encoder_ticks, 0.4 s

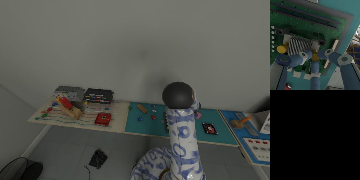R joints -44 40 -53 122 50 43 134, 445 4 57, 0 1 -100, -100 -7 0, 14, tips 0 -15 147, 13 7 146, -12 7 145. Torso joints 580. Base. Head 25 45. Camera 14 185 755, 64 30 -71, 42 -91 0
1552,2509,1447,3433,2617,2538,3568,14,0,-15,147,13,7,146,-12,7,145,580,0,0,2048,2333,2561

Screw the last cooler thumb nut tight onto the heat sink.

1549,2509,1448,3433,2614,2537,3568,19,0,-18,147,15,8,146,-15,8,145,580,0,0,2048,2333,2561
